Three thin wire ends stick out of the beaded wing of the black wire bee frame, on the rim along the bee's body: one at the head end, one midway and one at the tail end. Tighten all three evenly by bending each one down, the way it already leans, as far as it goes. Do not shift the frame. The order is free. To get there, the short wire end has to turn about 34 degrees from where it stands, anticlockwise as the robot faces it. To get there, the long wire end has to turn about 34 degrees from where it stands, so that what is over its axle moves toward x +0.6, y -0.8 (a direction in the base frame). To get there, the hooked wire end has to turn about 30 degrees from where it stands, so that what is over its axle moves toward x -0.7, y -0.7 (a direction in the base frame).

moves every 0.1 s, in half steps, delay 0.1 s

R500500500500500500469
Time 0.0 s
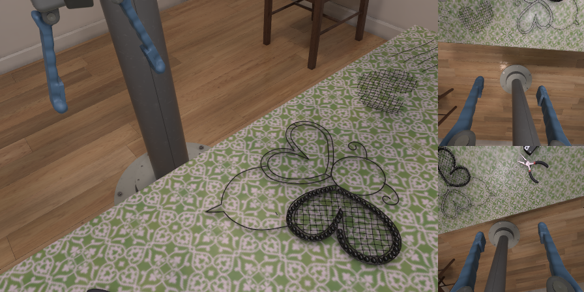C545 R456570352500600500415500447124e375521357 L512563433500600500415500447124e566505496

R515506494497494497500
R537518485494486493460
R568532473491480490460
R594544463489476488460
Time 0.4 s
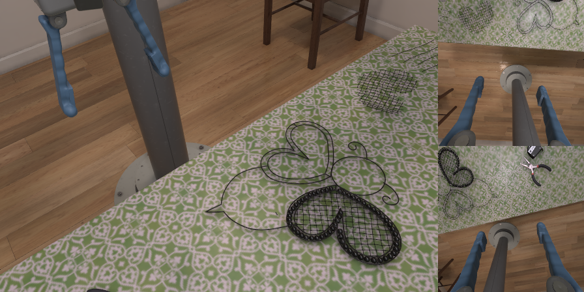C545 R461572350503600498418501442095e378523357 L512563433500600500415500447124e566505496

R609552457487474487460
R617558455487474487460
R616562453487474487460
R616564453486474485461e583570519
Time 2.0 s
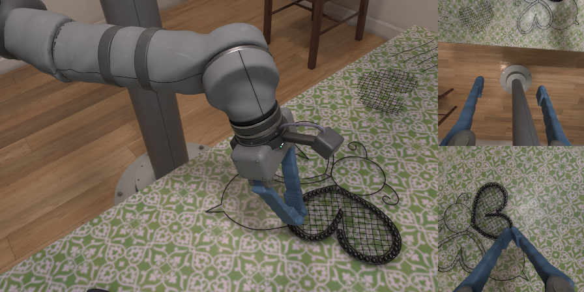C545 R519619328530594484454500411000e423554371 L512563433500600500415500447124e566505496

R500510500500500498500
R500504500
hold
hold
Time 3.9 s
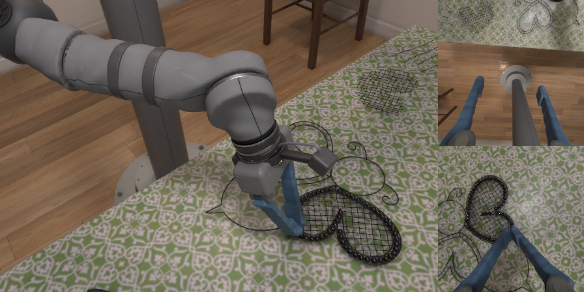C545 R519626329530594484454500411000e423557373 L512563433500600500415500447124e566505496

R511454536
R516464556
R518482564
R515504554
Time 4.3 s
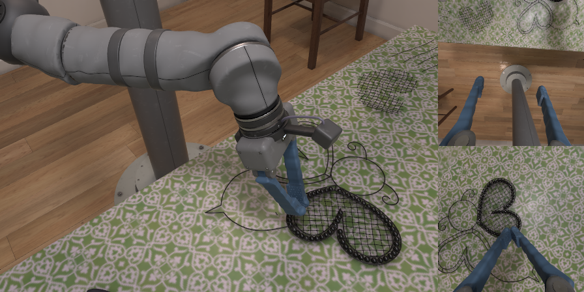C545 R521620336531594484454500411000e422556372 L512563433500600500415500447124e566505496

R511516536
R506522517
R501522506
R500518498
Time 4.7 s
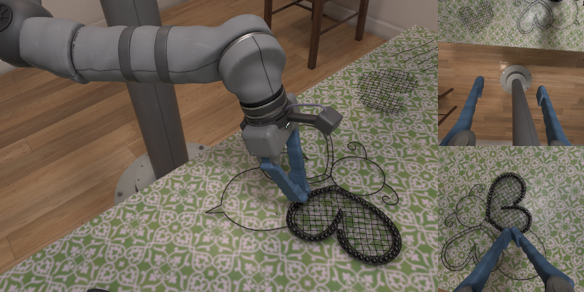C545 R523622341530594484453500411000e422558374 L512563433500600500415500447124e566505496

R499514494
R498512492
R498512492
R499512494
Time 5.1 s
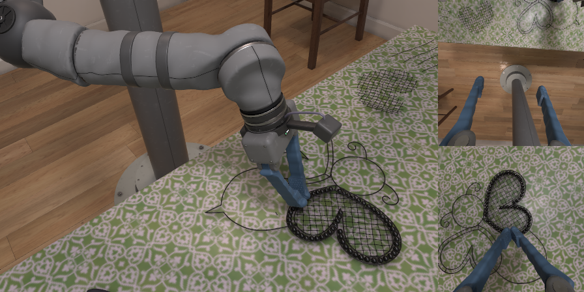C545 R522625340530594484454500411000e422559374 L512563433500600500415500447124e566505496

R500512498
R500510500
hold
R500506500
hold
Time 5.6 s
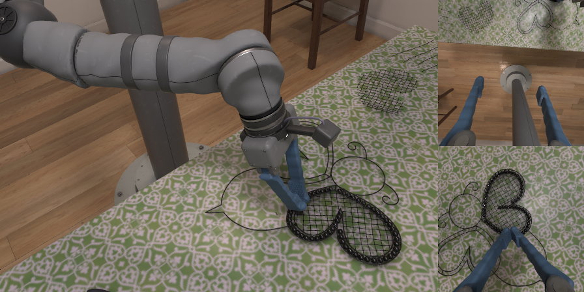C545 R522626340530594484454500411000e423560375 L512563433500600500415500447124e566505496

hold
R502494501
R510484506
R526470514
R545460524
R559466533
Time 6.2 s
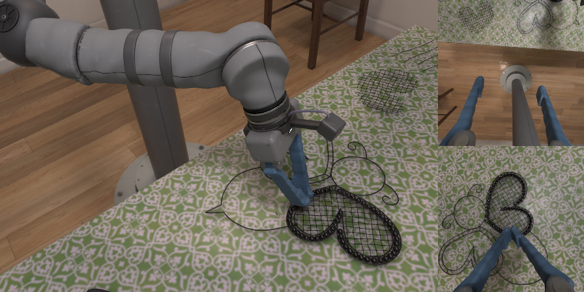C545 R526622342531594484454500411000e425558375 L512563433500600500415500447124e566505496

R569476539
R572490540
R570502541
R555512532
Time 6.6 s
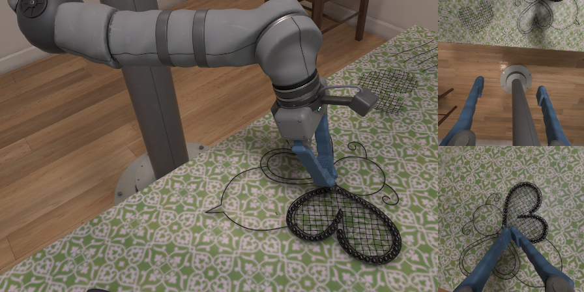C545 R536620348530594484454500411000e434556378 L512563433500600500415500447124e566505496

R537518524
R517520512
R505520505
R496518501
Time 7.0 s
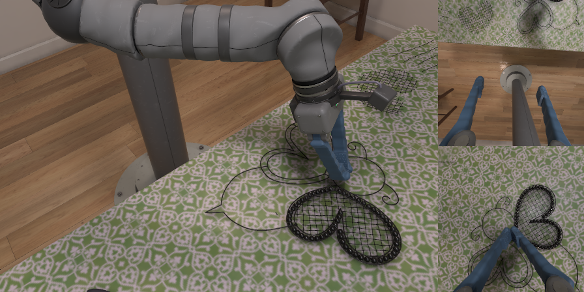C545 R542623352530594484454500411000e442555383 L512563433500600500415500447124e566505496

R492514500e490502494
R490512500
R490512500
R494514501
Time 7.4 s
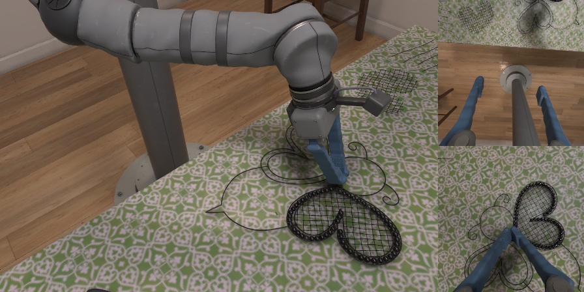C545 R540625352530594484454500411000e440556382 L512563433500600500415500447124e566505496

R496512501
R498510500
hold
hold
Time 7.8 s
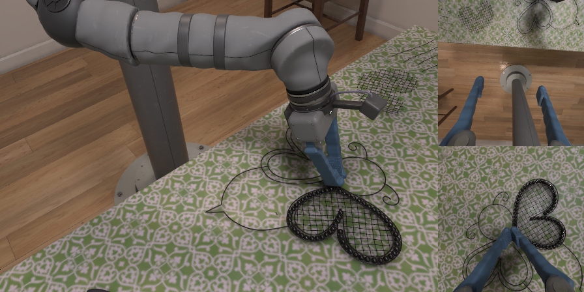C545 R540626352531594484454500411000e439557382 L512563433500600500415500447124e566505496

R500506500
R500502500
R498488500
R496468501500500500540
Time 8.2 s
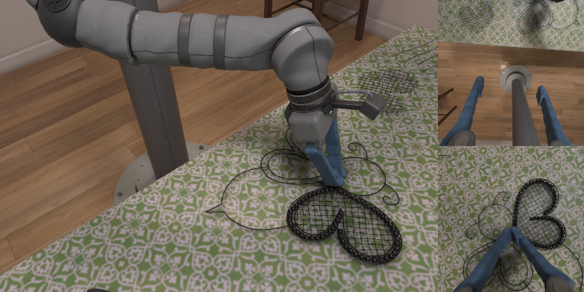C545 R540626352530594484454500411000e439557382 L512563433500600500415500447124e566505496

R493438504500500500540
R486412510500500500540
R473398517500500500540
R463396524500500500540
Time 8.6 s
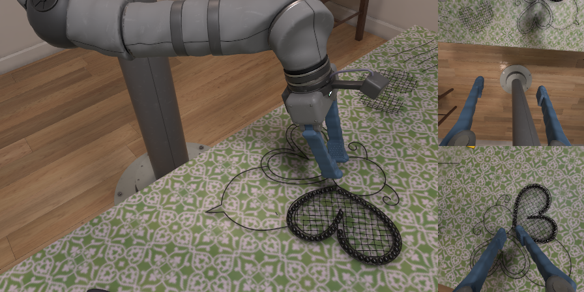C545 R538616353531594484454500411037e437555380 L512563433500600500415500447124e566505496

R457406527500500502540
R457424527500500502540
R466448523502500501540
R475470514502500501527
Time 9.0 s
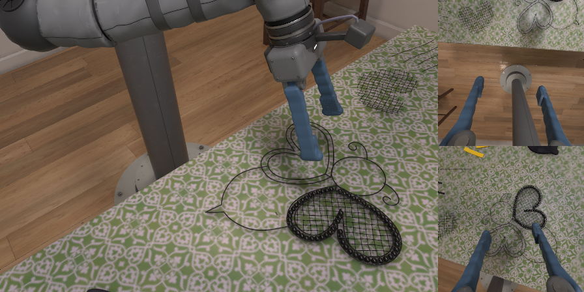C545 R532601357531594483453500412104e430552374 L512563433500600500415500447124e566505496

R488486509
hold
hold
R500500500
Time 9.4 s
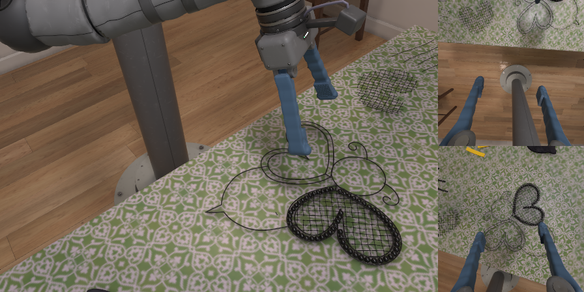C545 R529598359531594484453500412124e427551372 L512563433500600500415500447124e566505496

hold
hold
hold
hold
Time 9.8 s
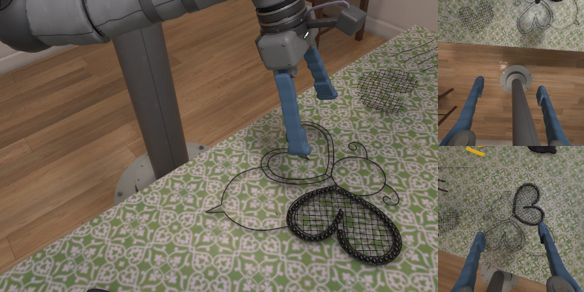C545 R529598358530594484453500412124e427551372 L512563433500600500415500447124e566505496

hold
hold
hold
hold
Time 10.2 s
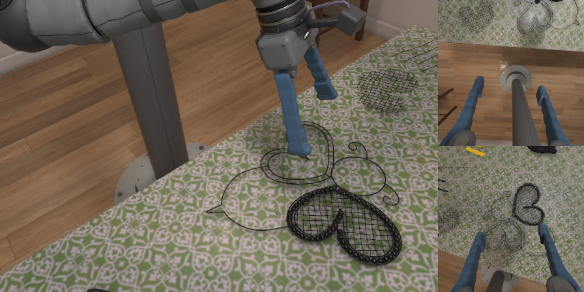C545 R529598358530594484453500412124e427551372 L512563433500600500415500447124e566505496

done
